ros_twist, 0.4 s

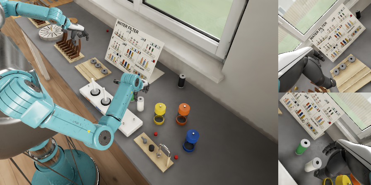R 546 -188 125, 0 0 -100, 97 26 0, 64, tips 15 7 124, 24 86 126, 7 87 125. L 487 321 233, 0 -1 -100, -100 -1 0, 50, tips 15 -2 124, 15 -90 125, 6 -44 74. Base. Camera 60 -762 948, 44 53 -73, 77 -64 0

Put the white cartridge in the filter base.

right_twist: {linear: {x: 0.001, y: 0.000, z: -0.012}, angular: {x: 0.00, y: 0.00, z: 0.00}}
right_gripper: {position: 0.064}
right_thumb: {thumb_x: 0.000, thumb_y: 0.000, thumb_z: 0.000}
right_index: {index_x: 0.000, index_y: 0.000, index_z: 0.000}
right_middle: {middle_x: 0.000, middle_y: 0.000, middle_z: 0.000}
left_twist: {linear: {x: 0.005, y: 0.012, z: 0.001}, angular: {x: 0.01, y: 0.00, z: -0.01}}
left_gripper: {position: 0.050}
left_thumb: {thumb_x: 0.000, thumb_y: 0.000, thumb_z: 0.000}
left_index: {index_x: 0.000, index_y: 0.000, index_z: 0.000}
left_middle: {middle_x: 0.000, middle_y: 0.000, middle_z: 0.000}
cmd_vel: {linear: {x: 0.000, y: 0.000}, angular: {z: 0.000}}
